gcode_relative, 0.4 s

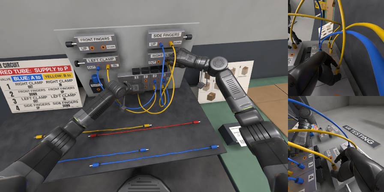R 626 -136 266, 66 49 -57, -2 77 64, 14, tips 14 26 124, 15 67 125, 7 44 65, -10 42 59, -22 41 53. L 605 41 84, 71 10 -69, -14 99 0, 14, tips 14 -27 124, 15 -67 126, 7 -44 66, -10 -41 58, -22 -41 53. Base. Head 0 48. Camera 72 -1 619, 67 0 -75, 0 -100 0

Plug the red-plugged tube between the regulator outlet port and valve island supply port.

T1 G91 G1 X-9.8 Y-13.3 Z13.7 A0.0 B0.0 C0.0 S13.5
T1 M100 (thumb) 0.1 1.4 0.5
T1 M100 (index) -0.4 -1.2 -0.1
T1 M100 (middle) -0.4 -0.4 4.6
T1 M100 (ring) 0.1 -0.6 3.2
T1 M100 (little) 0.0 -0.5 3.2
T2 G91 G1 X-11.2 Y-1.8 Z17.9 A0.0 B0.0 C0.0 S13.7
T2 M100 (thumb) 0.8 -1.2 0.4
T2 M100 (index) 0.6 1.2 -0.4
T2 M100 (middle) 0.1 0.2 3.0
T2 M100 (ring) -1.0 -0.6 3.2
T2 M100 (little) 0.3 1.3 3.9
